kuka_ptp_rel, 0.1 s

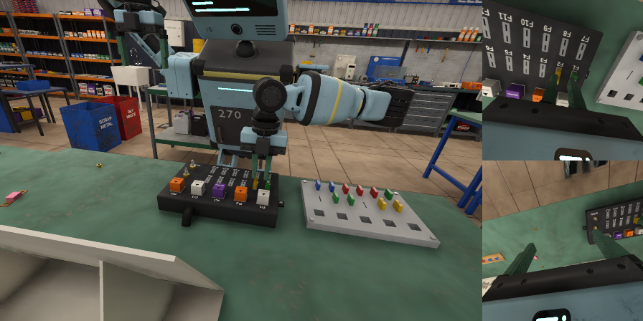R joints 20 136 43 115 -37 91 -133, 350 -254 335, 0 0 -100, 0 100 0, 110. L joints 121 32 -87 109 -87 94 -103, 463 110 86, 0 0 -100, 0 100 0, 21. Torso joints 383. Base. Camera 969 126 371, -89 -12 -44, -17 98 6

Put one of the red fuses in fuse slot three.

L: PTP_REL {A1 -0.15, A2 3.36, A3 0.36, A4 2.48, A5 0.15, A6 0.27, A7 -0.87}
L: GRIP(22.2)
